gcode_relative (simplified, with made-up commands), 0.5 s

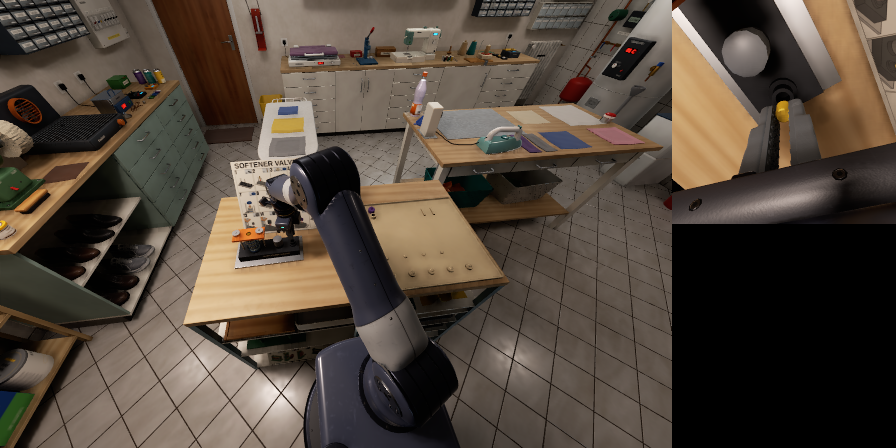R 562 232 98, 0 0 -100, 97 -25 0, 12. Base. Head -8 49. Camera 19 143 754, 65 -10 -75, -15 -99 0

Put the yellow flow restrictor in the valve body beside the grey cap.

G91 G1 X-1.2 Y-0.8 Z-10.7 A0.0 B0.0 C0.0 S0.0
